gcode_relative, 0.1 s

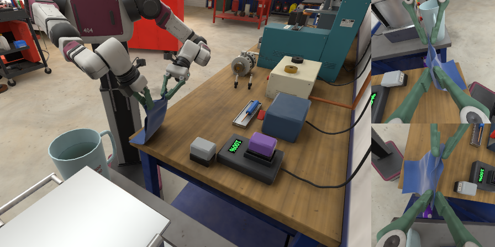R 487 159 1067, -16 38 -91, 73 67 15, 3. L 413 229 1057, 60 -55 -57, -65 -76 3, 3. Camera 1132 157 1453, -79 16 -59, 20 98 0

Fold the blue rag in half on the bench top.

T1 G91 G1 X1.7 Y2.7 Z-4.3 A0.7 B-1.3 C0.7 S5.6
T2 G91 G1 X1.7 Y2.3 Z-4.5 A0.5 B-0.9 C0.2 S0.0
